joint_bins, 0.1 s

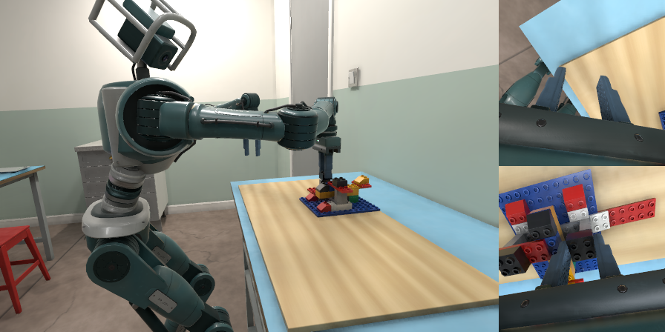R joints 82 30 -77 78 -99 98 58, 547 -163 106, 0 0 -100, 20 98 0, 31. L joints 85 43 -76 111 -90 101 106, 419 159 141, 0 0 -100, 61 -79 0, 42. Torso joints 335. Base. Camera 20 -905 325, 33 92 -21, 94 -35 -5

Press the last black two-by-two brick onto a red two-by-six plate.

128 128 128 127 128 128 128 0 128 128 128 128 128 128 128 98 128 128 128 128
